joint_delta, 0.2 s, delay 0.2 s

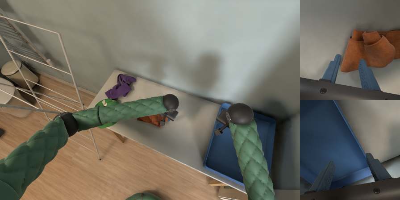R joints 24 26 -29 107 28 -107 50, 739 -212 185, 16 -5 -99, 28 96 0, 66. L joints 40 28 -63 95 43 -95 45, 713 95 64, 2 10 -99, 18 98 11, 38. Torso joints 932. Base. Camera 368 -44 953, 41 27 -87, 43 -90 -8

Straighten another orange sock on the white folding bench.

R499500500500500501500500 L492490479463479538468500 T501 B500500500
